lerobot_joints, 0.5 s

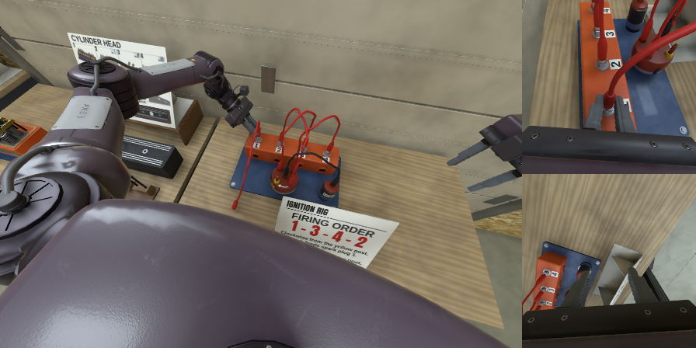R joints 143 50 -141 99 -78 37 3, 466 -320 1161, -8 12 -99, -82 -57 0, 54. L joints 78 46 -98 59 -60 45 16, 566 230 963, -4 -71 -70, -100 6 0, 16. Torso joints 823. Base. Camera 117 24 1516, 44 18 -88, 38 -93 0
{"right_j1.pos": 142.6, "right_j2.pos": 50.4, "right_j3.pos": -141.3, "right_j4.pos": 99.0, "right_j5.pos": -78.1, "right_j6.pos": 37.2, "right_j7.pos": 2.8, "right_grip.pos": 50, "left_j1.pos": 78.3, "left_j2.pos": 45.8, "left_j3.pos": -98.1, "left_j4.pos": 59.5, "left_j5.pos": -60.2, "left_j6.pos": 45.2, "left_j7.pos": 15.9, "left_grip.pos": 14, "t1.pos": 823.3, "forward.pos": 0.0, "left.pos": 0.0, "turn_left.pos": 0.0}

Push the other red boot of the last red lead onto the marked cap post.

{"right_j1.pos": 142.5, "right_j2.pos": 50.3, "right_j3.pos": -141.3, "right_j4.pos": 98.9, "right_j5.pos": -78.0, "right_j6.pos": 37.2, "right_j7.pos": 2.7, "right_grip.pos": 50, "left_j1.pos": 78.2, "left_j2.pos": 45.8, "left_j3.pos": -98.1, "left_j4.pos": 59.3, "left_j5.pos": -60.2, "left_j6.pos": 45.3, "left_j7.pos": 15.8, "left_grip.pos": 34, "t1.pos": 823.2, "forward.pos": -0.2, "left.pos": 0.1, "turn_left.pos": 0.0}
